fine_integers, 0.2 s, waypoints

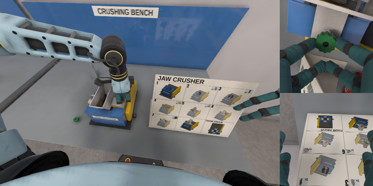R 284 -369 271, 0 0 -100, 0 100 0, 112, tips 19 -66 131, 19 66 131, -19 66 131, -19 -66 131. L 364 97 187, 1 0 -100, 98 22 1, 21, tips 19 18 130, 19 -20 130, -19 -6 126, -19 5 126. Camera 127 6 542, 60 5 -80, 9 -100 0
28378,-36897,27061,9,-31392,5,11170,1857,-6588,13114,1857,6574,13120,-1857,6572,13120,-1857,-6572,13120,36386,9727,18733,19633,24444,21,2132,1905,1784,12956,1857,-1968,13032,-1857,-599,12625,-1857,477,12594

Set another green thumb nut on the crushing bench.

28357,-36909,27066,5,-31393,-6,11170,1857,-6583,13117,1857,6567,13123,-1857,6567,13123,-1857,-6567,13123,37055,9983,18799,14711,27638,35,615,1902,132,12354,1857,890,11724,-1857,651,11976,-1857,-674,11992
